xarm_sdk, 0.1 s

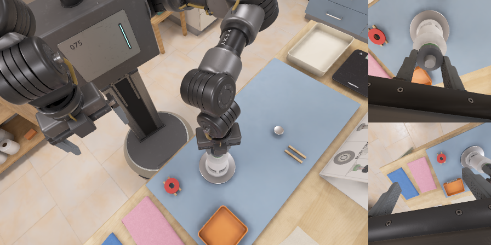R 441 -123 428, 0 0 -100, 0 100 0, 110. L 564 109 210, 0 0 -100, 49 87 0, 42. Base. Camera 737 -41 840, -44 17 -88, 57 81 -12
right.set_servo_cartesian([440.6, -123.2, 428.2, -180.0, 0.0, -180.0])
right.set_gripper_position(850)
left.set_servo_cartesian([563.7, 108.8, 210.3, 179.8, 0.1, 150.3])
left.set_gripper_position(326)
base.move(0.0, 0.0, 0.0)

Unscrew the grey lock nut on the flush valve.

right.set_servo_cartesian([440.1, -123.3, 428.3, -180.0, 0.0, -180.0])
left.set_servo_cartesian([563.3, 107.9, 210.1, 179.8, 0.1, 150.3])
left.set_gripper_position(496)
